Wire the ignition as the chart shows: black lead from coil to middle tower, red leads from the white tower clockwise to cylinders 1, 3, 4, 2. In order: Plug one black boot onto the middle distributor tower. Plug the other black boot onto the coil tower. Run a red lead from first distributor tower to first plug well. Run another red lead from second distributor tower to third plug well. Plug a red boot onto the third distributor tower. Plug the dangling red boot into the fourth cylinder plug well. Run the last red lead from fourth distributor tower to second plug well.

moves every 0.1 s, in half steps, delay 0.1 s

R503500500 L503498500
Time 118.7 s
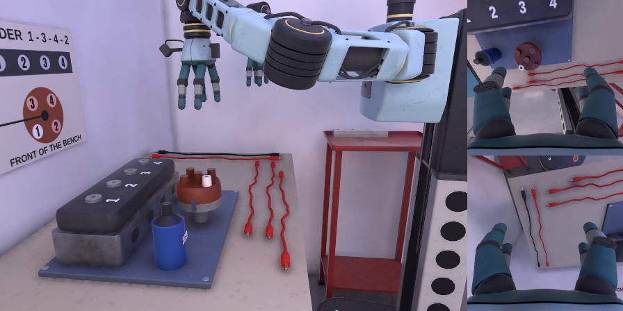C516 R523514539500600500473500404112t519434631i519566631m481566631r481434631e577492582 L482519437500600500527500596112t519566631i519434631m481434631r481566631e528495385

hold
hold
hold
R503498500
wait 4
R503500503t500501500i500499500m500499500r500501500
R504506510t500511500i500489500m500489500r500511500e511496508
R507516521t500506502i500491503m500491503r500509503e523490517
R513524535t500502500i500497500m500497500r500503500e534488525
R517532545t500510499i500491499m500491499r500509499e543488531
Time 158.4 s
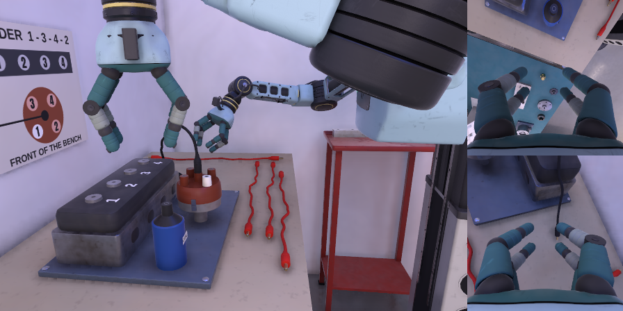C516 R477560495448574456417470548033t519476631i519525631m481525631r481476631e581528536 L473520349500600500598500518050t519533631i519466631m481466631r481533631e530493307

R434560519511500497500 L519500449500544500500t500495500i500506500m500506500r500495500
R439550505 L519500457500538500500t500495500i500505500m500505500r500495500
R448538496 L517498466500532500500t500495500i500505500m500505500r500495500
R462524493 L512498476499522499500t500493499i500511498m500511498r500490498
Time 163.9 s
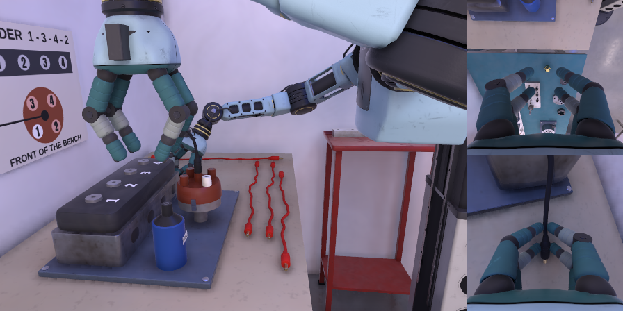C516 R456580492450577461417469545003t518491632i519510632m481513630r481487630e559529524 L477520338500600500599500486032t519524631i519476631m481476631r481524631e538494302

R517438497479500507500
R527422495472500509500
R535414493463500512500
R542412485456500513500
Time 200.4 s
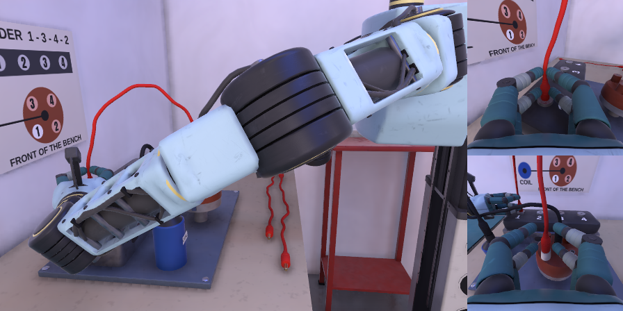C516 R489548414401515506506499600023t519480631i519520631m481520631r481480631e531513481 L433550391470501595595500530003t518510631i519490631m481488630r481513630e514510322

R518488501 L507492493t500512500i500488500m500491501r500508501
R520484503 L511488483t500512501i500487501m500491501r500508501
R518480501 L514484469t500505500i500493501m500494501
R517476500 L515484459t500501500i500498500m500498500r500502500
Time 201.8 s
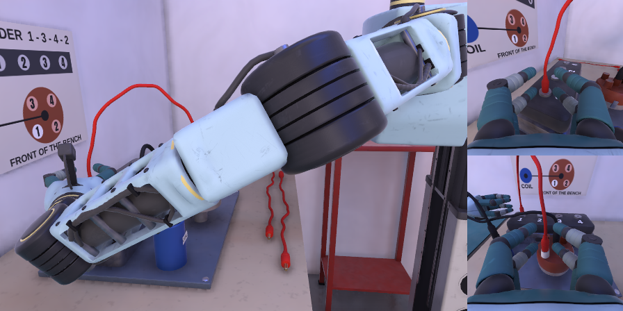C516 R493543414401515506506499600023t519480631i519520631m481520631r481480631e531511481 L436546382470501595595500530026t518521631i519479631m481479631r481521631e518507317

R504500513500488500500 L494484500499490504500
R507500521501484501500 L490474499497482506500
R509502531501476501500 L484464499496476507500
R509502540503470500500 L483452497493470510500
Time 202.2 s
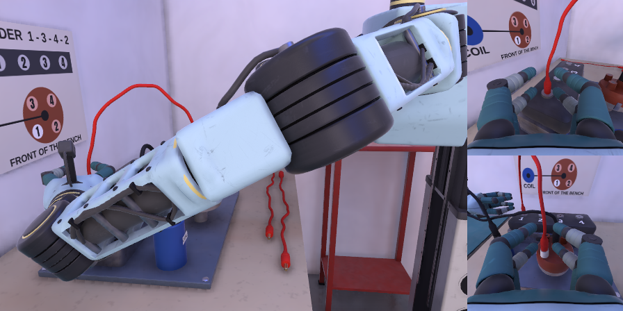C516 R494543415401515502501499600023t519480631i519520631m481520631r481480631e531509484 L435544381466500594594502534026t518521631i519479631m481479631r481521631e519506315

R510504547501462499500 L484442496492462511500
R511504555504458499500 L489432494489456511500
R512504559506456497500 L494428492485454510500
R511506564506454497500 L500424489482454507500
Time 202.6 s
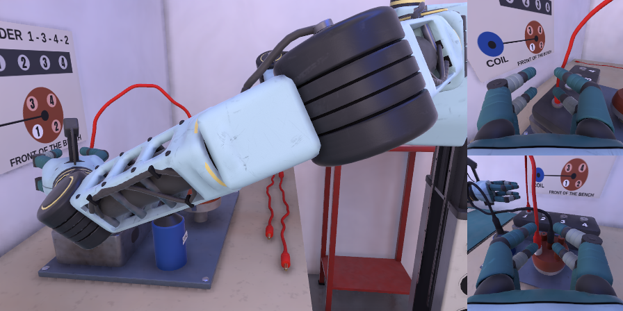C516 R495544421402515484483497599023t519480631i519520631m481519631r481480631e532503497 L431537381449502586586508551026t518521631i519479631m481479631r481521631e525503310

R512506565507454496500 L506424489476456502500
R512504565508454494500 L511428491473460499500
R513502555507464493500 L518442496473470496500
R510500541506474494500 L521460496479480496500
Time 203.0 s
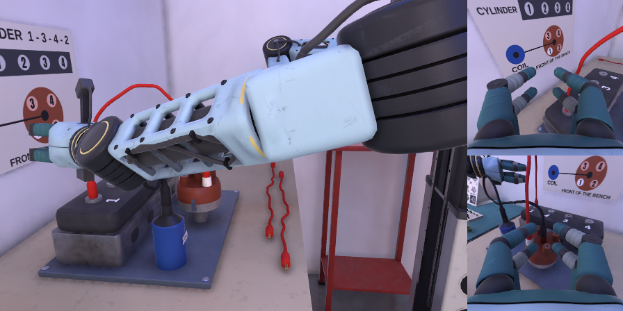C516 R496545430409517461460494591023t519480631i519520631m481519631r481480631e540492514 L431526379430509571571517568026t518521631i519479631m481479631r481521631e534500304

R509500528504482496500 L523474497484488496500e520482488
R507500521503486497500 L520480497490492496500
R507500521503488497500 L520482500490494496500e514488494
R507502521503488497500 L520484500490494496500e514496494
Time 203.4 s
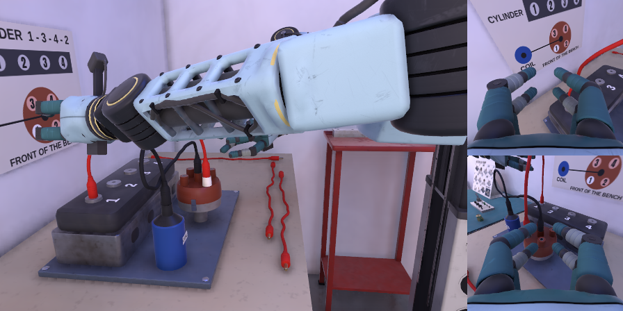C516 R498545435416521451448493585023t519480631i519520631m481519631r481480631e547486522 L434520378424517562565523573026t518521631i519479631m481479631r481521631e539497302

R509502523504488499500 L523484500489494494500
R510500527504486499500 L530482501486494494500
R516500541508478494500e571490559 L550476504477496489500e527506490
R523500559511468491500e610498582 L572470506467498482500e534510488
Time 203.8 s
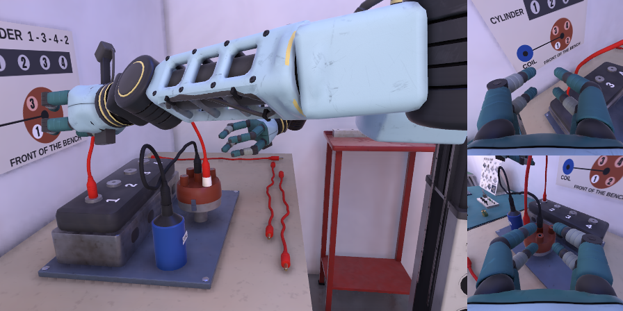C516 R499545439420523445442492581023t519480631i519520631m481519631r481480631e553483528 L437518377422524558562526574026t518521631i519479631m481479631r481521631e542497300

R532502576517462488500 L595470512460502478500
R539506586521460487500 L609474517457508475500
R541512590527462484500 L612482520457514472500
R536516592531466483500e604522543 L609492523459518471500e503514500
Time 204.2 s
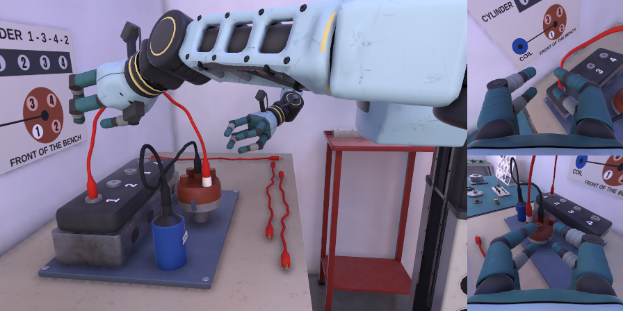C516 R504546449433532433427489568023t519480631i519520631m481519631r481480631e574484541 L451514378426543552566533567026t518521631i519479631m481479631r481521631e548498298

R534522597535470481500 L605502527460522469500
R532524601538474481500 L598510531463524469500
R535526607539478480500e613572519 L594518536464524468500
R539522603539478480500 L590526543464524468500
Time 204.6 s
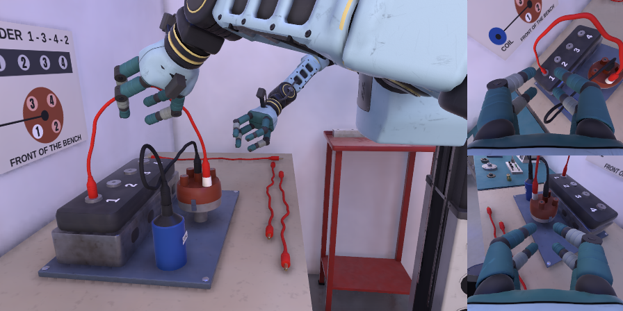C516 R508549461446548430417486555023t519480631i519520631m481519631r481480631e590491546 L465514381437561549576535555026t518521631i519479631m481479631r481521631e548499298

R538522596541480478500 L584536543466524466500e454460516
R536522589542482480500 L578548543466526466500
R536520586542484480500e528506500 L577554544467526468500e445442527
R536520586544486478500 L577560547466526469500
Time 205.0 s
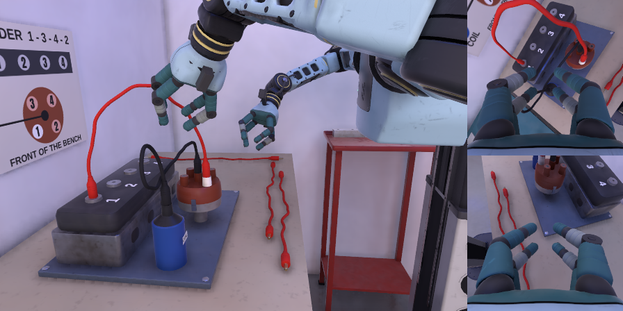C516 R514553477459566437411485542023t519480631i519520631m481519631r481480631e601495547 L478520388455579543588530538026t518521631i519479631m481479631r481521631e542494300

R538518584544486478500 L577562550464524471500
R536514586545486480500 L577568550464524471500e428430556
R536514583545486480500 L580576550466524472500
R538514584545488480500 L583582550467526473500
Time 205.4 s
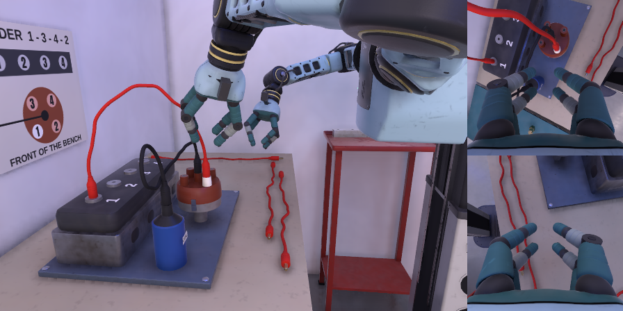C516 R520556490472583451406487532023t519480631i519520631m481519631r481480631e605497546 L490530395474591531596520521026t518521631i519479631m481479631r481521631e532484306

R539512583545488480500 L585584550469526478500
R539512583545488480500 L584584551470526479500
R541510584544488478500 L587584554473526482500e421462613
R539510586542488480500 L588582556476526485500
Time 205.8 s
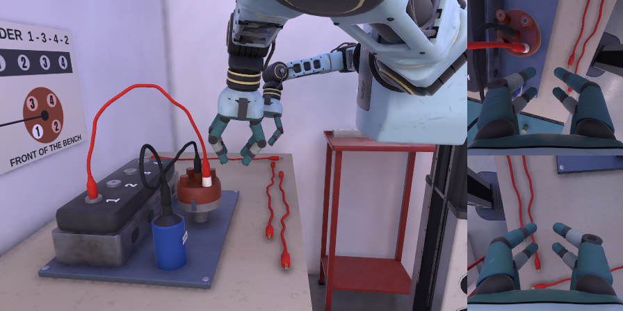C516 R527559503484594470403490523023t519480631i519520631m481519631r481480631e607497546 L503543403489598517599510505026t518521631i519479631m481479631r481521631e520476319

R538508582541488481500 L590580554476526488500
R533512572537490483500t500499500i500501500m500501500r500499500 L583580550480524489500
R526530553531492486500 L560582533486518492500
R517546534523494488500 L536582518
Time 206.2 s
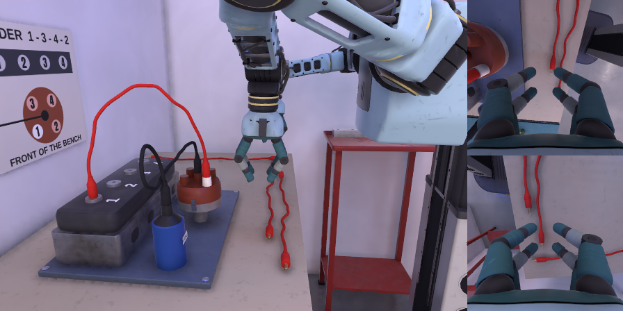C516 R533561517495599490401496516023t519480631i519520631m481520631r481480631e608497546 L516556411498600503600503491026t518521631i519479631m481479631r481521631e508472339

R510556515 L516576504
R504554504 L507566499
R503542500 L503548497
R501530499e487496502 L501532499
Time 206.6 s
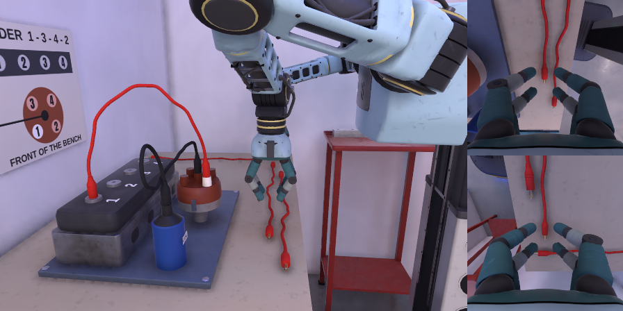C516 R535569522500600499401500513025t519479631i519520631m481520631r481479631e606498546 L521568413500600500599500486026t518521631i519479631m481479631r481521631e503477348

R501518499
L501508499
hold
hold
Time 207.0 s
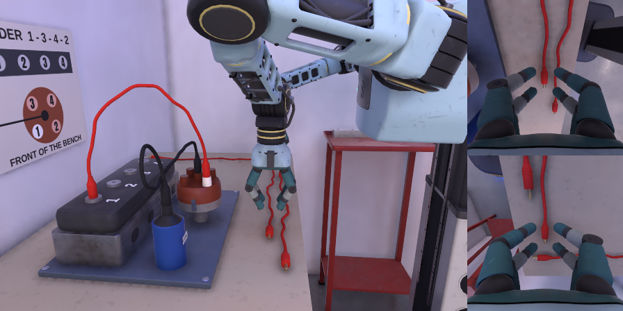C516 R535573522500600500401500513025t519479631i519520631m481520631r481479631e604497547 L521572414500600500599500486026t518521631i519479631m481479631r481521631e502479350

hold
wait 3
R500498494 L500500494
hold
hold
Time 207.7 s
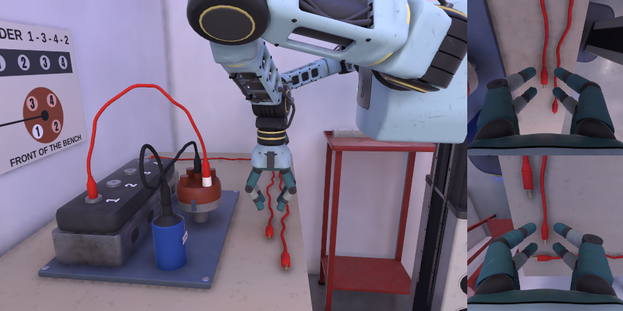C516 R535573521500600500401500513025t519479631i519520631m481520631r481479631e604497546 L521572413500600500599500486026t518521631i519479631m481479631r481521631e502479350

hold
R501498499
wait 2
R501506499 L501508499t500499500i500501500r500499500
R503514497 L501516501t500496499i500506499m500506499r500494499
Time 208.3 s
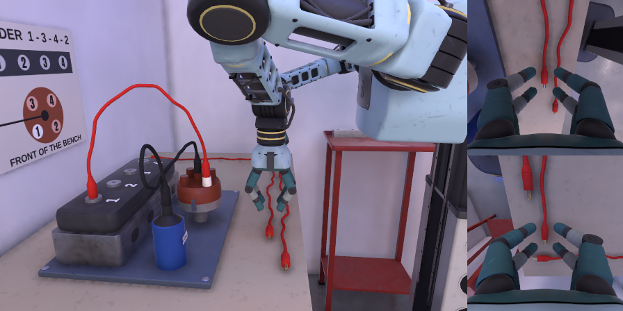C516 R535573521500600500401500513025t519479631i519520631m481520631r481479631e604497547 L520572413500600500599500486026t518521631i519479631m481479631r481521631e502479349

R503532497 L501534501t500499500i500502500m500502500r500499500
R503546497 L500550503t500496499i500505499m500506499r500494499
R504558499 L501560501t500501500i500499500m500499500r500501500
R504558499 L501564501
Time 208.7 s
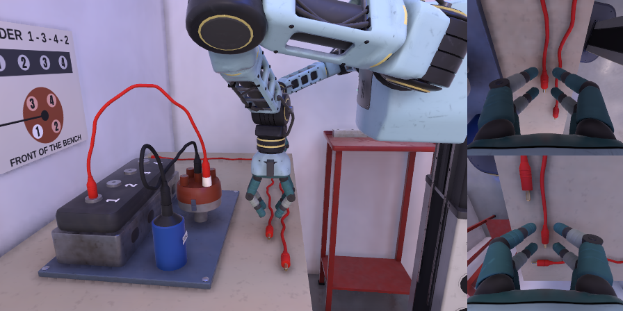C516 R535578521500600500401500513025t519479631i519520631m481520631r481479631e603498547 L520578414500600500599500486018t518517630i519483630m481483630r481517631e501481351

R503550500 L503554500i500498501m500498501
R503536497 L504540499
R501520499 L503524497
hold
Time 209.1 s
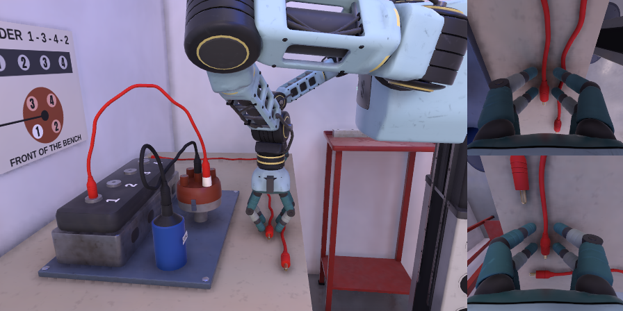C516 R535586521500600500401500513025t519479631i519520631m481520631r481479631e600499547 L521586414500600500599500486022t518519631i519481631m481481631r481518630e500487355

hold
Lr500501501
Rt500505500i500496500m500496500r500504500 Lt500496501i500505500m500505500r500497501
hold
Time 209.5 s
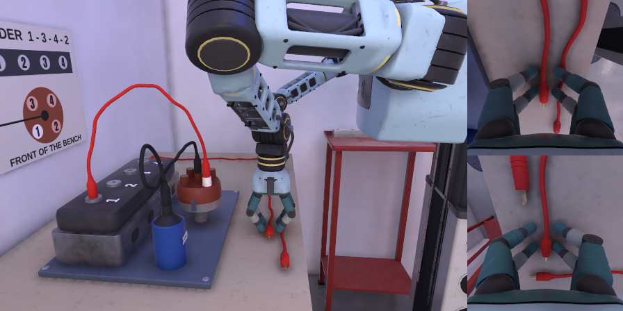C516 R535586521500600500401500513025t519480631i519520631m481520631r481480631e600499547 L521586414500600500599500486022t518519631i519481631m481481631r481518630e499488355

Rt500505500i500496500m500496500r500504500 Lt500495500i500506500m500505500r500497501
Rt500505500i500496500m500496500r500504500 Lt500494500i500505500m500505500r500495500
Rt500505500i500496500m500496500r500504500 Lt500494500i500505500m500503500r500495500
Rt500505500i500496500m500496500r500504500 Lt500495500i500505500m500501500
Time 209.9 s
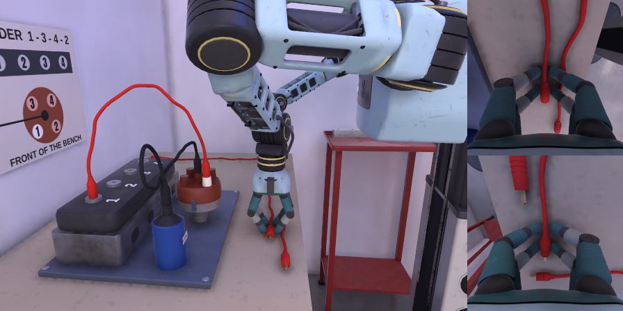C516 R535586521500600500401500513013t519486631i519515631m481516631r481484631e600499547 L521586414500600500599500486009t518513631i519487631m481484631r481515631e500488355

Rt500505500i500496500m500501500r500499500 L501504499500500500500t500494500i500506500r500500499
Rt500505500i500496500m500501500r500499500 Lt500494500i500506500
Rt500505500i500496500 Lt500494499i500507499
Rt500506500i500495500 L500506497t500496498i500505498m500504499r500496499
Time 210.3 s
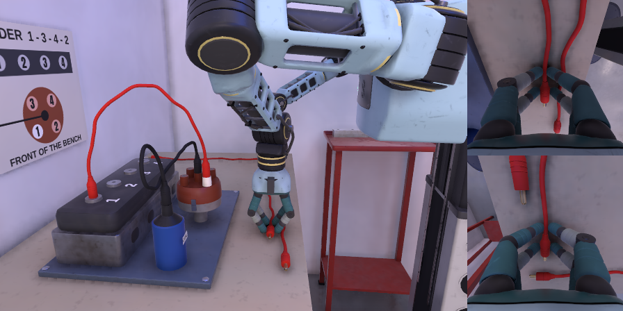C516 R535586521500600500401500513005t518491631i519512631m481516631r481484631e600499547 L521586414500600500599500486004t518509632i519489632m481484632r481516631e500487355

Rt500506500i500494500 Lt500492496i500512495m500511496r500489497
Rt500502499i500496499 Lt500488494i500518491m500517493r500484494
Rt500507496i500491496m500492497r500508497 Lt500486493i500520490m500518492r500483493
Rt500512494i500484493m500486495r500514495 Lt500486494
